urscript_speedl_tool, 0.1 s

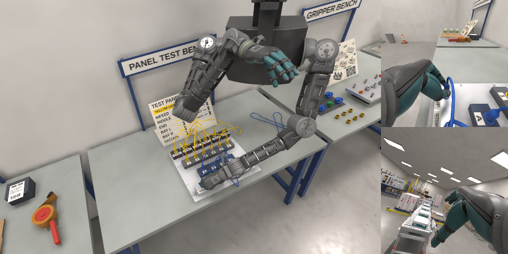R 244 371 586, 46 65 -61, 12 -72 -68, 96, tips 15 -12 123, 21 106 124, 4 106 125, -13 107 122. L -24 1026 675, -41 82 40, 76 6 65, 2, tips 16 -35 124, 17 -59 126, 6 -45 62, -10 -44 56. Base. Camera 1109, -6 68 73, 100 9 0

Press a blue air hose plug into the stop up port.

speedl(in_tool([0.000, 0.000, 0.000, 0.00, 0.00, 0.00]), a=5) # right
rq_move(0) # right
set_thumb([0.000, 0.000, 0.000]) # right
set_index([0.000, 0.000, 0.000]) # right
set_middle([0.000, 0.000, 0.000]) # right
set_ring([0.000, 0.000, 0.000]) # right
speedl(in_tool([-0.012, 0.002, 0.024, 0.00, 0.00, 0.00]), a=5) # left
rq_move(255) # left
set_thumb([0.000, 0.000, 0.000]) # left
set_index([0.000, 0.000, 0.000]) # left
set_middle([0.000, 0.000, 0.000]) # left
set_ring([0.000, 0.000, 0.000]) # left
set_base([0.000, 0.000, 0.00])
